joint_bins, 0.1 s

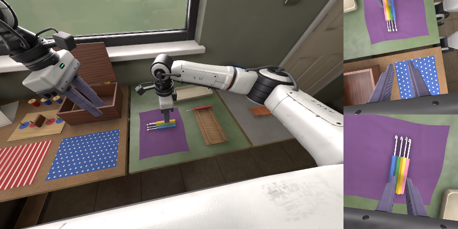R joints 77 17 -82 87 -102 94 -21, 472 -45 50, 0 -1 -100, 100 -1 0, 21. L joints 119 50 -110 105 -64 79 -40, 442 189 202, 0 -21 -98, -100 1 -1, 32. Torso joints 305. Base. Head -10 52. Camera 144 -13 497, 61 -11 -79, -17 -98 0

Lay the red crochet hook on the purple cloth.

130 134 130 128 130 129 123 56 128 128 128 128 128 128 128 64 128 128 128 128 128 128
